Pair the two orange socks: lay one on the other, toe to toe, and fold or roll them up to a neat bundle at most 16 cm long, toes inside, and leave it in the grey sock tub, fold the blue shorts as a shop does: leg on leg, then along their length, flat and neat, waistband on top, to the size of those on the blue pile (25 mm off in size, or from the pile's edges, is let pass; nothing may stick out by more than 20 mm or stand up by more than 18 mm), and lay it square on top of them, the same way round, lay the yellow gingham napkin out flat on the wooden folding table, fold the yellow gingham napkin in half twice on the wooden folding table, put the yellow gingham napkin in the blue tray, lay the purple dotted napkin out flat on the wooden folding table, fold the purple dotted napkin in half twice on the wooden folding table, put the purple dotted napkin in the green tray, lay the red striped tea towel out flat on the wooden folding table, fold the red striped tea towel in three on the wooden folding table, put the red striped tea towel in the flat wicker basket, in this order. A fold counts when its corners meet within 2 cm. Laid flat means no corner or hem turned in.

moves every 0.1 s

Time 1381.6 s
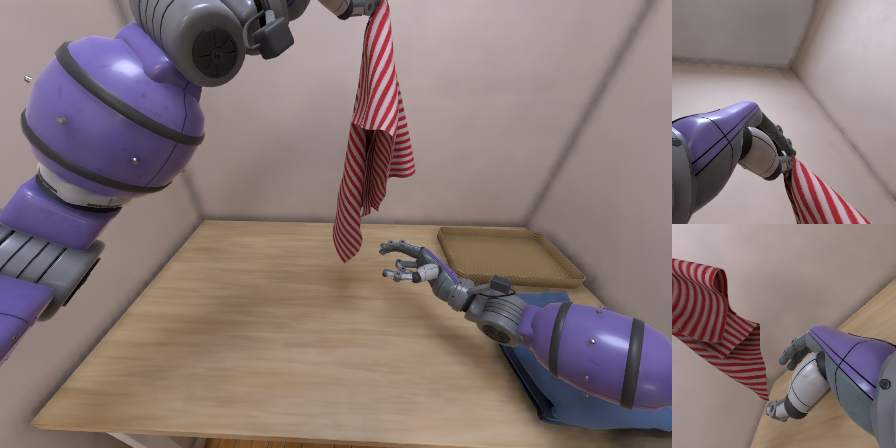C535 R527589342400496508508500600057t515511624i524583625m506583625r490540566e612564258 L512485349572531562477595480000t516459623i524449625m507448624r490457556e421544293 E500535

R489500508
R489500509
R488500508
R488500506
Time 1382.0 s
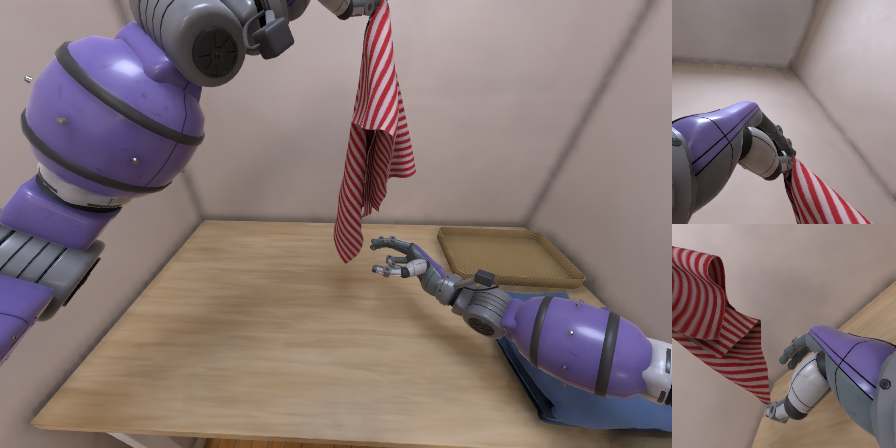C535 R522589345400496508508500600059t515510624i524584625m506585625r490540566e609566261 L512485349572531562477595480000t516459623i524449625m507448624r490457556e421544293 E500535

R487500505
R487500503
R486499502
R486499501
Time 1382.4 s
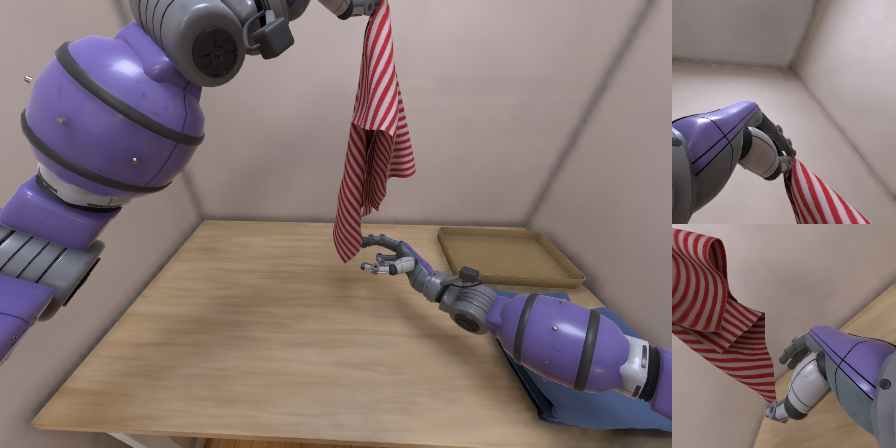C535 R516588346400496508508500600059t515510624i524584625m506585625r490540566e606569263 L512485349572531562477595480000t516459623i524449625m507448624r490457556e421544293 E500535

R485500501
R486500501
R486500501
R486499501
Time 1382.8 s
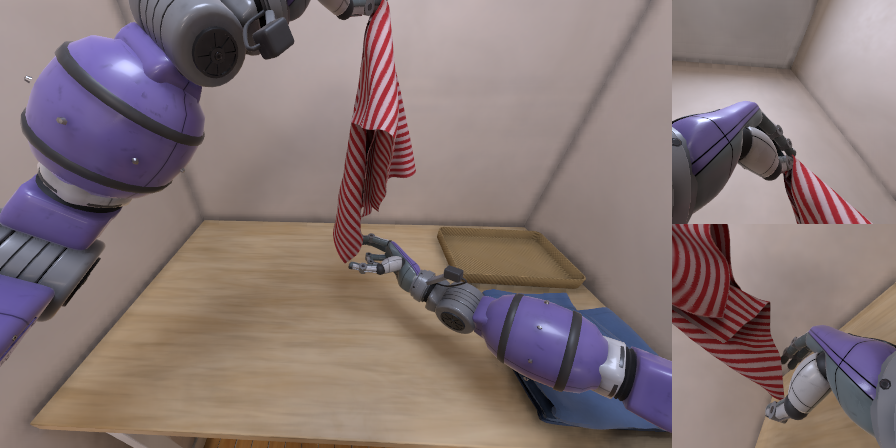C535 R510588347400497508508500600059t515510624i524584625m506585625r490540566e603572265 L512485349572531562477595480000t516459623i524449625m507448624r490457556e421544293 E500535

R486499501
R489500501
R492501500
R496500500
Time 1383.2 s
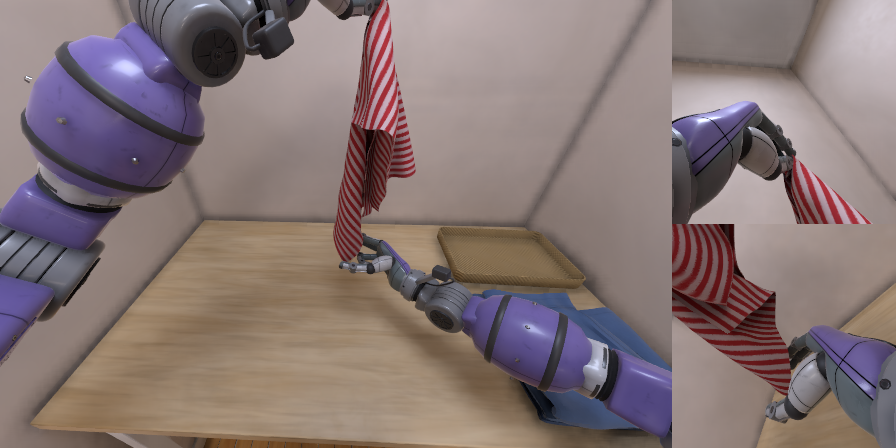C535 R506588347400496508508500600059t515510624i524584625m506585625r490540566e600575265 L512485349572531562477595480000t516459623i524449625m507448624r490457556e421544293 E500535

hold
hold
R500500499t500504500i500497500m500497500
R501500497t500506500i500495500m500495500
R501500497i500495500m500495500
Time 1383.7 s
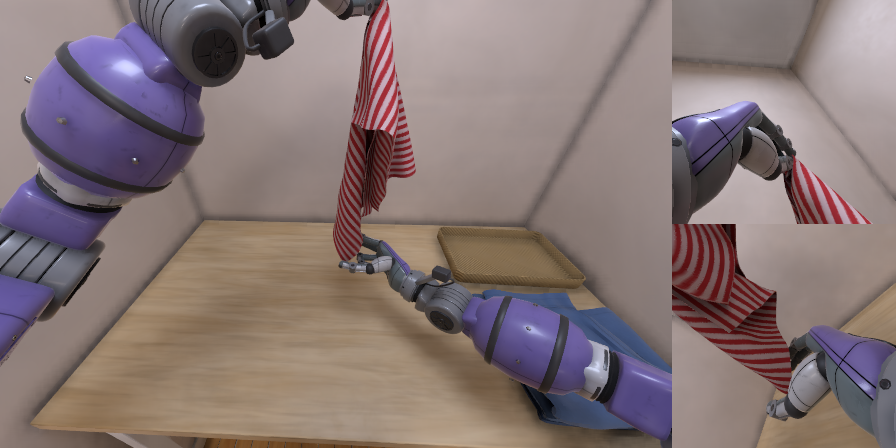C535 R506588346400497508508500600052t515514624i524581625m506581625r490540566e600576265 L512485349572531562477595480000t516459623i524449625m507448624r490457556e421544293 E500535

R501500497t500504500i500495500m500495500
R501500497t500504500i500495500m500495500
R501500497i500495500m500495500
R501500497t500504500i500495500m500495500
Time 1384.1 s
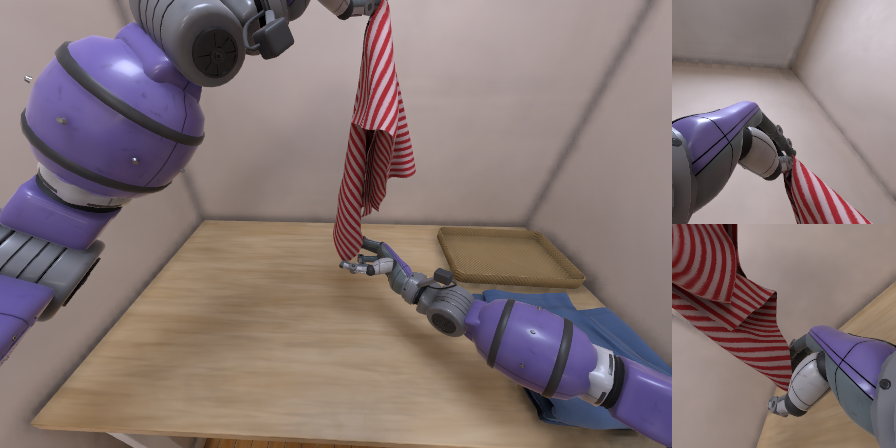C535 R506588345400496508508500600041t515518624i524574625m506575625r490540566e600576264 L512485349572531562477595480000t516459623i524449625m507448624r490457556e421544293 E500535

R501500496t500504500i500495500m500495500
Rt500504500i500495500m500495500
Rt500504500i500495500m500495500
Rt500504500i500495500m500495500
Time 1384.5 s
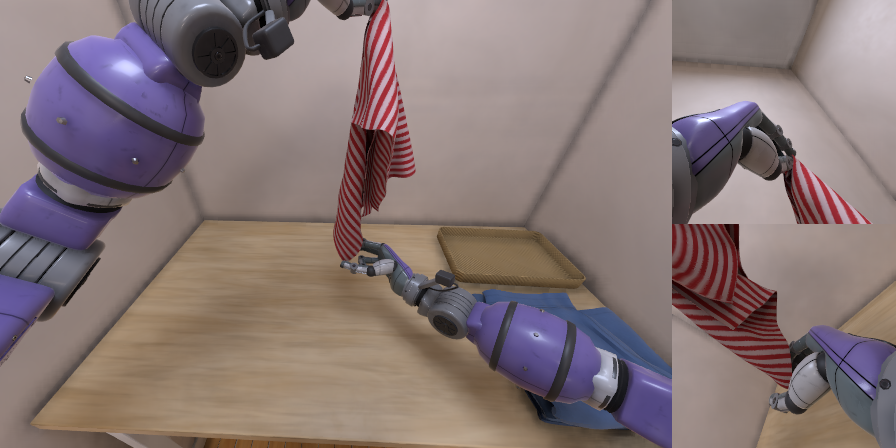C535 R507588344400497508508500600030t515523624i524568625m506568625r490540566e601577263 L512485349572531562477595480000t516459623i524449625m507448624r490457556e421544293 E500535

Rt500504500i500495500m500495500
Rt500504500i500495500m500495500
Rt500505500i500495500m500495500
Rt500505500i500495500m500495500
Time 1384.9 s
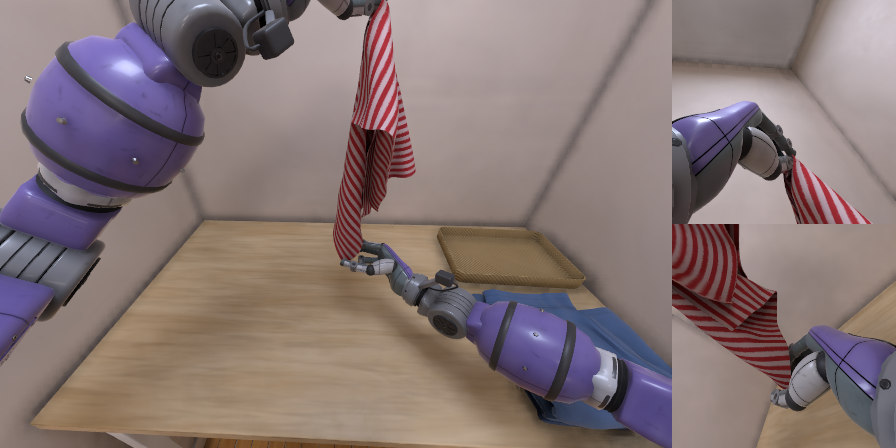C535 R507588344400496508508500600018t515528624i524562625m506562625r490540566e601577263 L512485349572531562477595480000t516459623i524449625m507448624r490457556e421544293 E500535

R499500500t500505500i500495500m500495500
Rt500505500i500495500m500495500
Rt499505500i500495500m500495500
Rt499505500i500494500m500495500
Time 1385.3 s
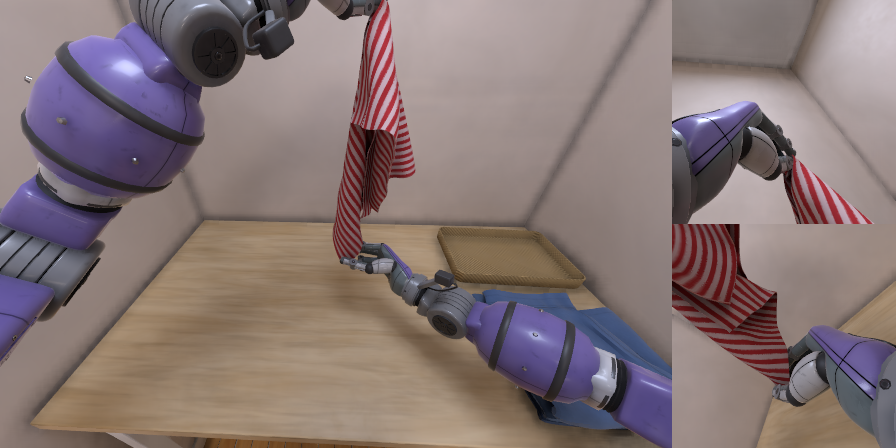C535 R506588344400496508508500600006t515535625i524555626m506555625r490540566e601577263 L512485349572531562477595480000t516459623i524449625m507448624r490457556e421544293 E500535

Rt500505500i500494500m500495500
Rt500505500i500494499m500495500
Rt500505500i500494499m500495500
Rt500507500m500494500
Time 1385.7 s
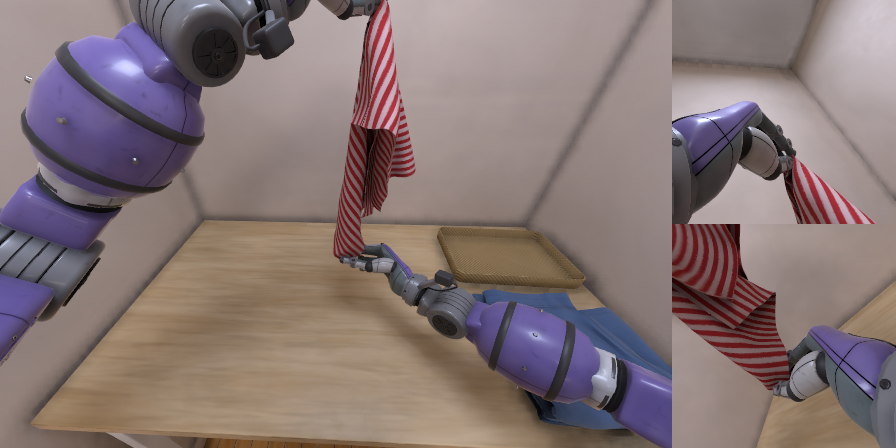C535 R506588344400496508508500600000t515537626i525550626m507551627r490540566e601577263 L512485349572531562477595480000t516459623i524449625m507448624r490457556e421544293 E500535

Rt500506499i499498500m500497499
Rt501514495i497494498m499493496r500500498
Rt502522492i496489496m498489494r500500497
Rt503526490i496487495m498487493r500500497
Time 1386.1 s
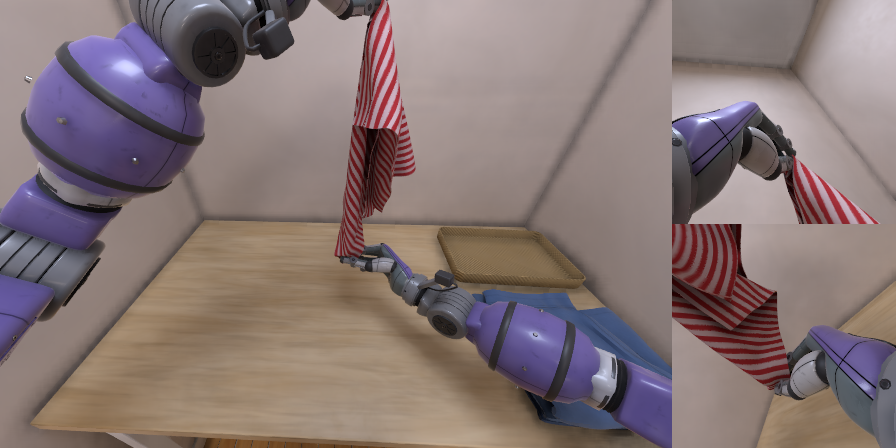C535 R506588344400496508508500600000t513539625i524549625m506550627r490540564e601577263 L512485349572531562477595480000t516459623i524449625m507448624r490457556e421544293 E500535

Rr500500497
Rr500500497
Ri495491496r500500497
Rr500500497
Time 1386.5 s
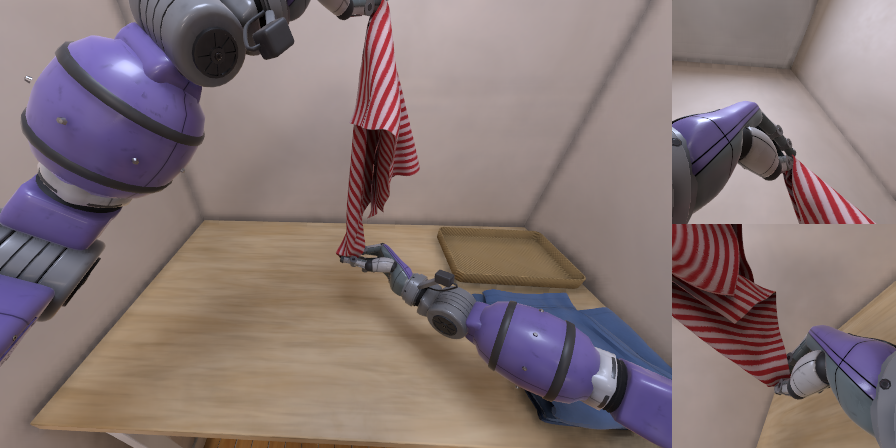C535 R506588344400496508508500600000t514539625i524548625m508549626r490540560e601577263 L512485349572531562477595480000t516459623i524449625m507448624r490457556e421544293 E500535

Ri496490496r500501497
Rr500501497
hold
Rr500501498
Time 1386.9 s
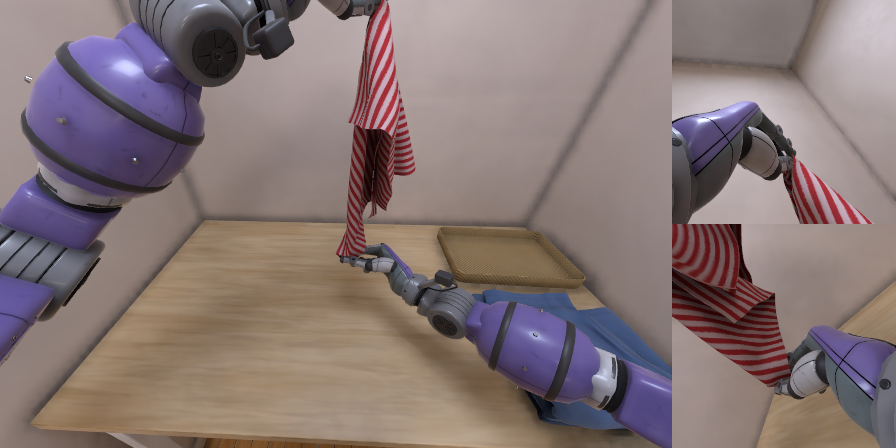C535 R506588344400496508508500600000t514539625i525547625m508549626r490541557e601577263 L512485349572531562477595480000t516459623i524449625m507448624r490457556e421544293 E500535

hold
Rr500501499
Rr500501500
hold
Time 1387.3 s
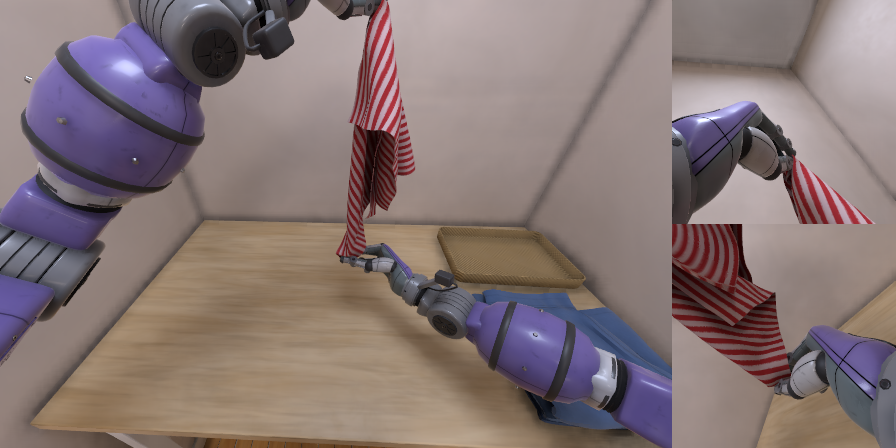C535 R506588344400496508508500600000t514539625i525547625m508549626r490543556e601577263 L512485349572531562477595480000t516459623i524449625m507448624r490457556e421544293 E500535

hold
hold
hold
hold
